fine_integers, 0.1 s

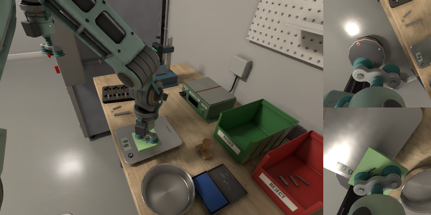R 413 -376 80, 0 0 -100, 0 -100 0, 0. L 457 -45 290, 0 0 -100, 0 -100 0, 40. Camera 84 -516 501, 75 22 -63, 32 -95 5
41312,-37625,7980,-31414,-19,-41,0,45677,-4546,28969,31413,1,-3,4000

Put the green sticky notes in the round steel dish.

39565,-39411,8282,-31419,4,2,0,45647,-4553,28973,31417,9,8,4000
